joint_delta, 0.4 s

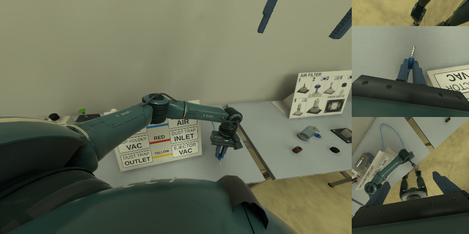R joints 147 8 -126 64 -31 100 -138, 451 -69 562, 0 0 -100, 0 -100 0, 110. L joints 70 1 -94 62 -88 82 -104, 427 -53 73, -30 -7 -95, -28 96 1, 13. Torso joints 494. Base. Head 24 46. Camera 103 33 603, 64 28 -72, 40 -92 0

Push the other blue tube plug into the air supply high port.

L534498551297539511455488 B500500500 E500499
